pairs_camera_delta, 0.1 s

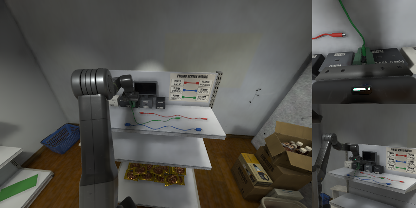R -177 9 889, 2 68 73, -100 -5 8, 11. Base. Camera 524, 0 -85 -53

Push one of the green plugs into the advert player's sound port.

position x=+0 y=-4 z=+5 rotation rx=+0.1 ry=+0.0 rz=+0.0 grip=-11
